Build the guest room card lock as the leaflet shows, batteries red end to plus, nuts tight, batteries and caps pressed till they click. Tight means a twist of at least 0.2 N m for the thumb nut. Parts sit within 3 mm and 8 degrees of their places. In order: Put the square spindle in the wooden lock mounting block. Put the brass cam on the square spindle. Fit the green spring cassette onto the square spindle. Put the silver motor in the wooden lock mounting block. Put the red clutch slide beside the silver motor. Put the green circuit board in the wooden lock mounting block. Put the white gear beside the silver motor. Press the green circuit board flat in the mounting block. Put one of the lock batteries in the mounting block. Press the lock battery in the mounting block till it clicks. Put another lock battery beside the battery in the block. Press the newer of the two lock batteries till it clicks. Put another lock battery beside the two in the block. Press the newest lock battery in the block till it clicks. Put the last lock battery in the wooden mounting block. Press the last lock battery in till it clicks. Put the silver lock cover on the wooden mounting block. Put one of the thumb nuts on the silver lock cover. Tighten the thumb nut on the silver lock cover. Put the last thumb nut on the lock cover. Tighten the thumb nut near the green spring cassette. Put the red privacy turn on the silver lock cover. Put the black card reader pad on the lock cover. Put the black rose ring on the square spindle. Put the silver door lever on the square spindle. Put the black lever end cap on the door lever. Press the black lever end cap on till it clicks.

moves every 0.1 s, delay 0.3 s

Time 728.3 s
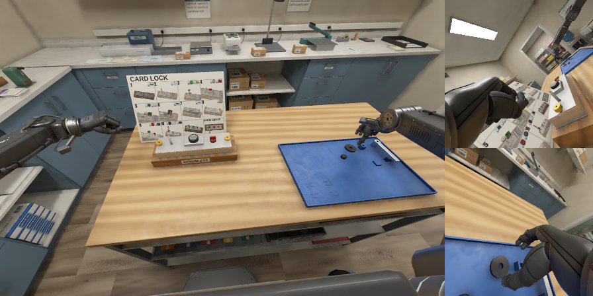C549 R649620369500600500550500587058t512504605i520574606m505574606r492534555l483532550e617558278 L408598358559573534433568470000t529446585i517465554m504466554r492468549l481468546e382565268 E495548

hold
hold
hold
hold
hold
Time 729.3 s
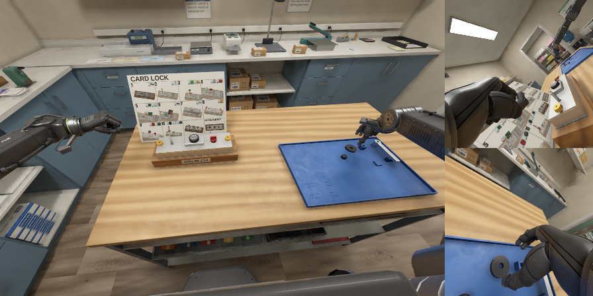C549 R649621368500600500550500587058t512504605i520574606m505574605r492534555l483532550e617558278 L409597358559573534433568470000t529446585i517465554m504466554r492468549l481468546e381564268 E495548

R501519499
R500515498
R500513498
R500509497
hold
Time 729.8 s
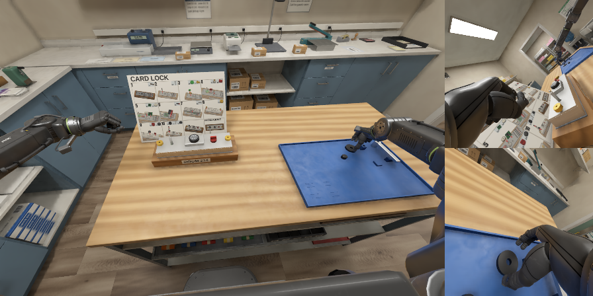C549 R650631368500600500549500587057t512505605i519574606m505574606r492534555l483532550e614563281 L409597358559573534433568470000t529446585i517465554m504466554r492468549l481468546e382564268 E495548

hold
hold
hold
R500501499
R500502500
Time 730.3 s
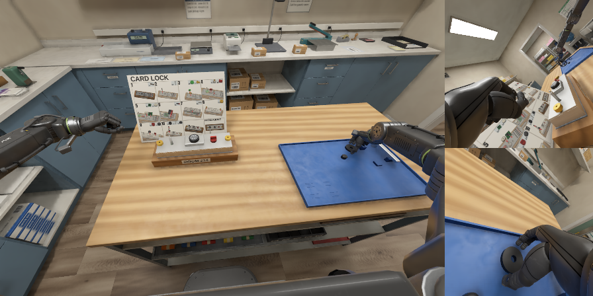C549 R651635368500600500549500587057t512505605i519574606m505574606r492534555l483532550e613565282 L409597358559573534433568470000t529446585i517465554m504466554r492468549l481468546e382564268 E495548

R500503500
R499502501
R500501500
hold
hold
hold
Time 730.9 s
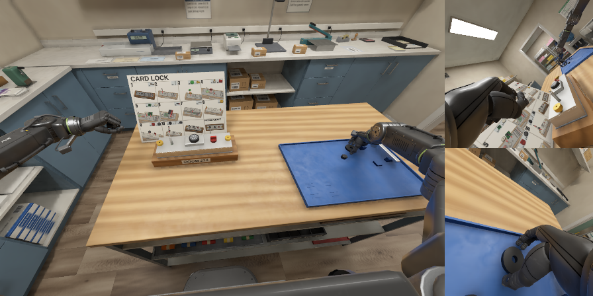C549 R651635369500600500549500587057t512505605i519574606m505574605r492534555l483532550e613566283 L409597358559573534433568470000t529446585i517465554m504466554r492468549l481468546e382564268 E495548

Rt500502500i500499500m500498500
Rt500504500i500497500m500495500
Rt500504500i500497500
Rt500504500i500496500m500495500
Rt500504500i500496500m500495500
Rt500504500i500496500m500495500
Rt500504500i500496500m500495500
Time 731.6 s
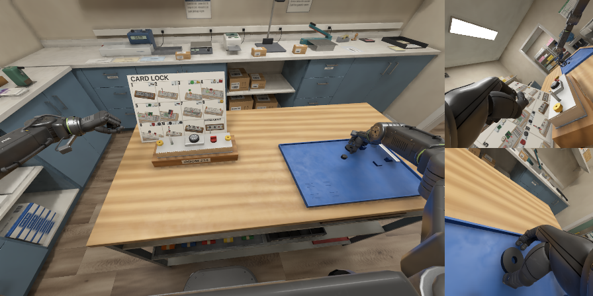C549 R651636369500600500549500587052t512508605i519573606m505572605r492534555l483532550e612567283 L409597358559573534433568470000t529446585i517465554m504466554r492468549l481468546e382564268 E495548

Rt500504500i500496500m500495500
Rt500504500i500496500m500495500
Rt500500499i500495500m500495500
Rt500499500i500499500m500499500
R499499498t500504499i500499499m500498499
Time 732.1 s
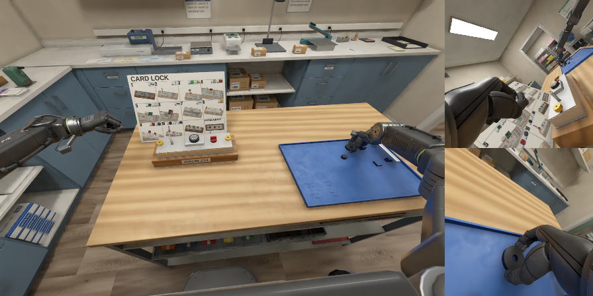C549 R651635369500600500549500587043t513513605i519569606m505568605r492534555l483532550e612567283 L409597358559573534433568470000t529446585i517465554m504466554r492468549l481468546e382564268 E495548

R499496497t501510499i500497499m500496499r500500498l500500498
R499493498t501514498i500495499m500494499
R500489498r500500497
R499486498i499494500m500494499l501500498
R498483498r500500498
